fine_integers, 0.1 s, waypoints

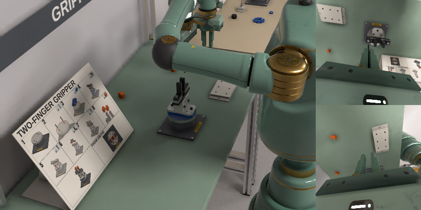R 422 -270 1045, -1 0 -100, -100 -1 1, 16. L 428 -31 1112, 0 -1 -100, 10 99 -1, 4. Base. Camera -87 1283 1923, 35 -74 -58, -92 -39 -6
42212,-26969,104544,22272,-22066,-23,1573,42760,-3064,111174,1593,31336,-168,449,0,0,0

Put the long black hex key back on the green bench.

42165,-26940,104587,22245,-22031,-29,1573,42954,1254,113467,-7563,30773,-2249,0,16,-52,1
